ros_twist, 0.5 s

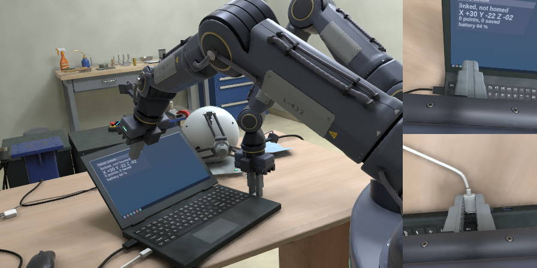R 436 -363 770, 0 0 -100, -91 42 0, 15. L 681 -131 961, 52 -24 -82, -42 -91 0, 0. Camera 184 670 1262, 35 -89 -27, -94 -34 -8

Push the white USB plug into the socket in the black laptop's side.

right_twist: {linear: {x: 0.000, y: 0.000, z: 0.000}, angular: {x: 0.00, y: 0.00, z: 0.00}}
right_gripper: {position: 0.036}
left_twist: {linear: {x: 0.000, y: 0.000, z: 0.000}, angular: {x: 0.00, y: 0.00, z: 0.00}}
left_gripper: {position: 0.000}
